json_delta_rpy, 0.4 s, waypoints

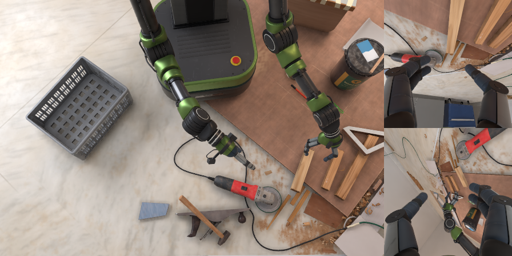R 633 50 458, 33 60 -73, -70 -36 -62, 80, tips 0 -49 146, 12 48 147, -12 48 147. L 613 404 244, 36 -21 -91, 50 87 0, 66, tips 0 42 145, 12 -41 147, -12 -41 147. Camera 835 -166 1648, -27 4 -96, 11 99 1

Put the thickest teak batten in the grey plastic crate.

{"right": {"position": {"x": -0.2, "y": 0.0, "z": -96.5}, "rotation": {"roll": -0.1, "pitch": 0.1, "yaw": 0.0}, "grip": 0.64, "thumb": {"thumb_x": 0.0, "thumb_y": -0.3, "thumb_z": 0.0}, "index": {"index_x": 0.0, "index_y": 0.4, "index_z": 0.0}, "middle": {"middle_x": 0.0, "middle_y": 0.4, "middle_z": 0.0}}, "left": {"position": {"x": 0.4, "y": 0.3, "z": -95.9}, "rotation": {"roll": 0.1, "pitch": 0.0, "yaw": 0.0}, "grip": 0.53, "thumb": {"thumb_x": 0.0, "thumb_y": 0.6, "thumb_z": 0.1}, "index": {"index_x": 0.0, "index_y": -0.2, "index_z": 0.0}, "middle": {"middle_x": 0.0, "middle_y": -0.2, "middle_z": 0.0}}}
